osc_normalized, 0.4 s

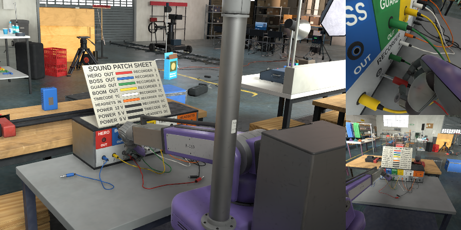R 821 6 38, 43 21 -88, 14 -98 -17, 0, tips 18 35 104, 19 60 104, 7 32 71, -8 29 64, -17 30 57. Base. Camera -695 729 751, 81 -51 -28, -52 -85 4

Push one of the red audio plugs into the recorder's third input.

[0.030, -0.002, 0.013, 0.004, -0.029, 0.014, 1.00, 0.000, 0.000, 0.000, 0.000, 0.000, 0.000, 0.000, 0.000, 0.000, 0.000, 0.000, 0.000, 0.000, 0.000, 0.000, 0.000, 0.000, 0.000]
